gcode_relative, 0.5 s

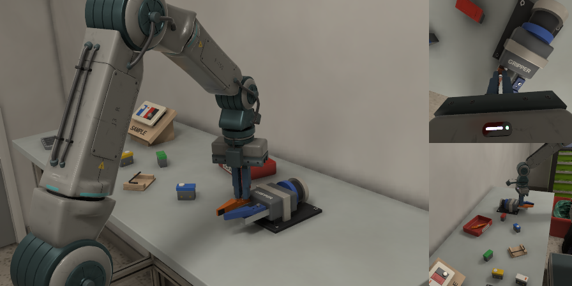R 526 97 74, 2 1 -100, 44 -90 0, 7. Camera -204 -649 550, 63 71 -33, 73 -68 -7

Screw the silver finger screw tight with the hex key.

G91 G1 X0.3 Y0.0 Z-0.1 A0.1 B0.3 C0.1 S21.9
